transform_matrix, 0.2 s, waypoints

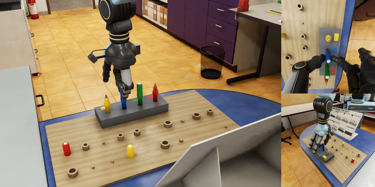R 722 -298 122, 4 -4 -100, 79 -61 6, 13, tips 0 -19 175, 30 101 174, 0 17 177, -30 98 175. Camera 254 378 566, 44 -75 -49, -87 -49 -3
matrix: 0.616 0.787 0.036 0.722 0.788 -0.615 -0.044 -0.298 -0.012 0.056 -0.998 0.122; gripper: 0.013; thumb: 0.000 -0.019 0.175; index: 0.030 0.101 0.174; middle: 0.000 0.017 0.177; ring: -0.030 0.098 0.175

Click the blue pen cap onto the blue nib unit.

matrix: 0.616 0.787 0.036 0.722 0.788 -0.615 -0.044 -0.299 -0.013 0.055 -0.998 0.125; gripper: 0.000; thumb: 0.000 -0.004 0.169; middle: 0.000 -0.007 0.167
